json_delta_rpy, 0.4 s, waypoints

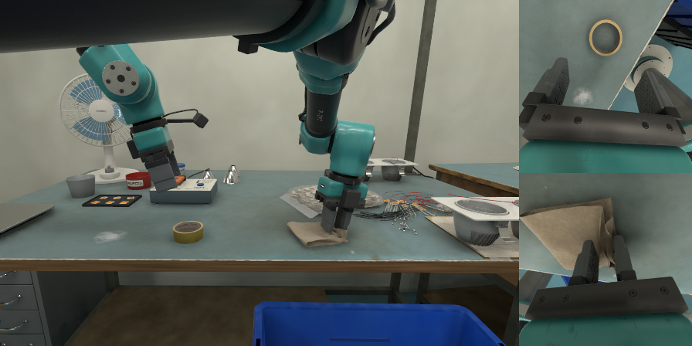R 788 -129 24, -11 11 -99, 70 -70 -15, 24. L 579 161 137, 19 -18 -97, -71 -70 0, 90. Camera 223 -285 277, 82 52 -23, 53 -85 1

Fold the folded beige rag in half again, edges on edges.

{"right": {"position": {"x": 4.8, "y": -4.9, "z": -3.5}, "rotation": {"roll": -2.9, "pitch": -2.8, "yaw": 0.1}, "grip": 0.10}}
